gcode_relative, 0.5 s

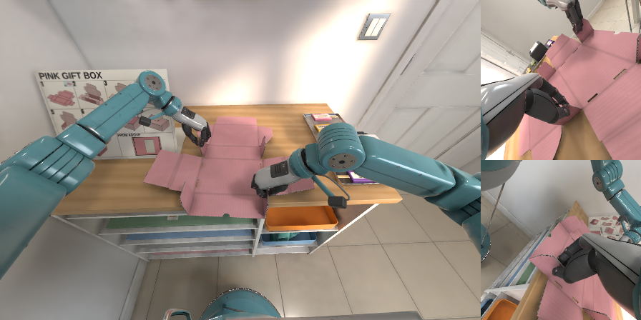R 395 -86 59, 16 -2 -99, 10 100 0, 0, tips 15 40 123, 20 52 125, 4 53 124. L 607 123 65, 6 -1 -100, 10 100 -1, 0, tips 15 -39 124, 21 -51 125, 2 -51 125. Base. Camera 167 -3 452, 67 -3 -74, -4 -100 0

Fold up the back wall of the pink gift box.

T1 G91 G1 X0.3 Y3.3 Z-1.2 A0.0 B0.7 C-0.2 S0.0
T2 G91 G1 X-0.5 Y2.7 Z-0.7 A0.1 B-0.4 C-0.3 S0.0
